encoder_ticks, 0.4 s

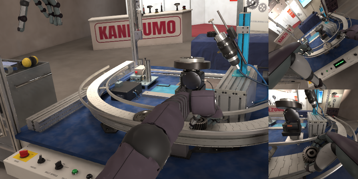R joints 1 56 8 51 -31 23 48, 909 -196 164, 31 47 -83, 90 -42 10, 63, tips 15 4 140, 21 82 141, 3 82 140, -13 76 136, -27 79 121. L joints -37 17 10 46 -42 98 26, 515 134 609, 0 0 -100, -100 0 0, 114, tips 15 24 137, 21 -109 141, 4 -109 140, -13 -110 136, -28 -111 118. Torso joints 461. Camera -10 -476 670, 80 49 -35, 49 -87 -9
2059,2687,2135,2628,1694,2308,2598,63,15,4,140,21,82,141,3,82,140,-13,76,136,-27,79,121,1626,2246,2163,2567,1568,3162,2345,114,15,24,137,21,-109,141,4,-109,140,-13,-110,136,-28,-111,118,461

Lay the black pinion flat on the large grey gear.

1989,2670,2105,2604,1685,2358,2650,48,17,40,134,20,59,136,4,69,137,-12,73,135,-27,77,121,1626,2244,2163,2570,1569,3162,2346,114,15,24,137,21,-109,141,4,-109,140,-13,-110,136,-28,-111,118,461
